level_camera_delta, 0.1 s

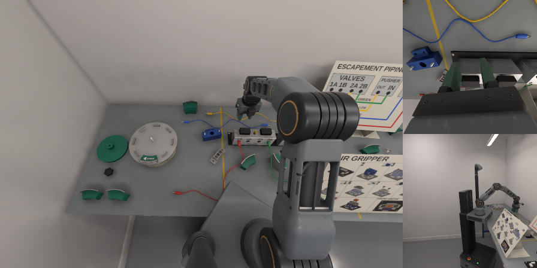R 208 608 453, 0 100 -1, 98 0 18, 40. Base. Head 35 60. Camera 734, 0 87 50, 100 0 0

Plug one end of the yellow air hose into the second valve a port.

R462518525500465500500 B500500500
